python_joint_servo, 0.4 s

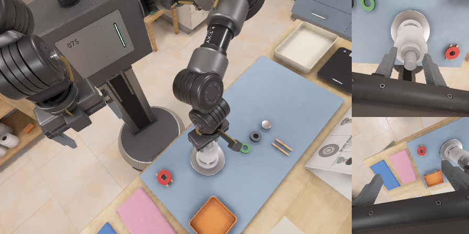R joints 140 17 -103 101 -84 47 172, 441 -124 430, 0 0 -100, 0 100 0, 110. L joints 114 10 -117 88 -68 25 -13, 563 110 198, 0 0 -100, 0 -100 0, 48. Torso joints 799. Base. Camera 737 -41 840, -44 17 -88, 57 81 -12
right.servo_j([2.446, 0.289, -1.792, 1.770, -1.461, 0.827, 3.002])
right.gripper.move(0.110)
left.servo_j([1.988, 0.170, -2.049, 1.531, -1.184, 0.428, -0.224])
left.gripper.move(0.048)
torso.move(0.799)
base.move(0.000, 0.000, 0.000)

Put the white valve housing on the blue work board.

right.servo_j([2.446, 0.289, -1.791, 1.771, -1.461, 0.827, 3.003])
left.servo_j([1.957, 0.170, -2.055, 1.532, -1.169, 0.396, -0.218])
